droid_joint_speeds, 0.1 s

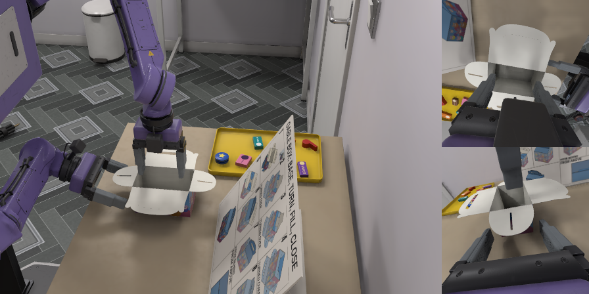R joints 27 30 85 120 -82 114 55, 375 -29 41, 94 0 -35, 1 -100 0, 94. L joints 124 -9 41 87 -24 -58 -14, 466 -42 117, 0 0 -100, -100 0 0, 80. Torso joints 770. Base. Camera 706 -917 837, -10 80 -59, 99 12 0

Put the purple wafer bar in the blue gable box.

[0.01, 0.01, 0.00, 0.01, 0.00, 0.01, -0.01, 0.00, 0.00, 0.00, 0.00, 0.00, 0.00, 0.00, 0.00, 0.15, 0.000, 0.000, 0.000, 0.00]
